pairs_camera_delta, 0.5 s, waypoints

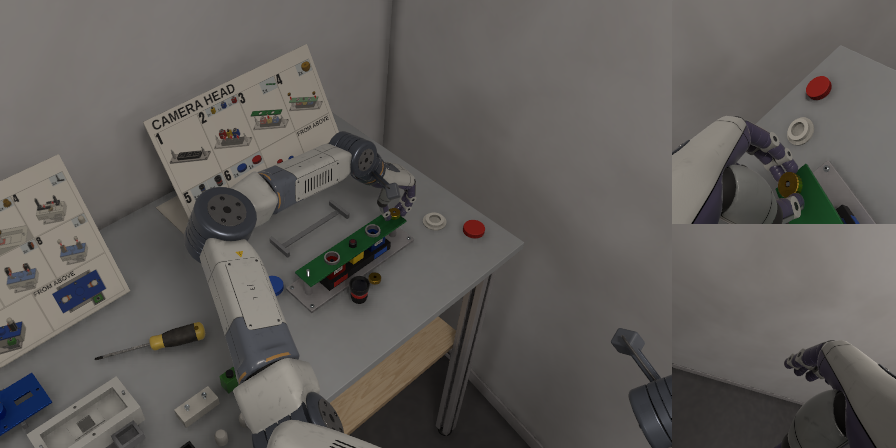R 435 291 868, -1 70 72, 95 -21 21, 96, tips 15 -12 123, 21 106 124, 4 106 125, -13 107 122, -28 104 102. L 121 -26 1448, -1 70 72, -82 41 -40, 18, tips 16 -29 124, 24 -62 125, 7 -63 125, -10 -42 57, -22 -42 52. Base. Camera 1097, 0 -70 -72

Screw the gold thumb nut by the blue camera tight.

R: position x=+0 y=+0 z=-1 rotation rx=-0.1 ry=+0.1 rz=+0.0 | L: rotation rx=-0.2 ry=+30.4 rz=+31.7 grip=-15 thumb thumb_x=-1 thumb_y=-12 thumb_z=-3 index index_x=-1 index_y=+6 index_z=-2 middle middle_x=+0 middle_y=+7 middle_z=-3 ring ring_x=+0 ring_y=-1 ring_z=-1 little little_x=+1 little_y=+1 little_z=+0 | base forward=+0 left=+0 turn_left=+0.0
